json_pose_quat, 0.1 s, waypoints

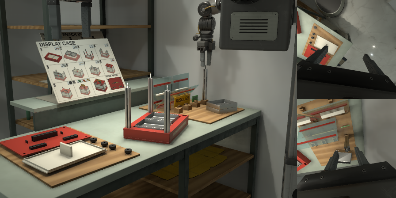R 369 -705 231, 0 0 -100, -32 -95 0, 50. L 432 420 427, 0 0 -100, 0 100 0, 110. Base. Camera -50 1121 454, 37 -90 -22, -92 -38 0
{"right": {"position": [0.369, -0.705, 0.231], "rotation": [0.001, -0.987, 0.163, 0.000], "gripper": 0.050}, "left": {"position": [0.432, 0.420, 0.427], "rotation": [0.000, 0.000, -1.000, 0.000], "gripper": 0.110}, "base": [0.000, 0.000, 0.000]}

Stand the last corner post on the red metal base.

{"right": {"position": [0.369, -0.707, 0.211], "rotation": [-0.001, -0.987, 0.164, -0.001]}}
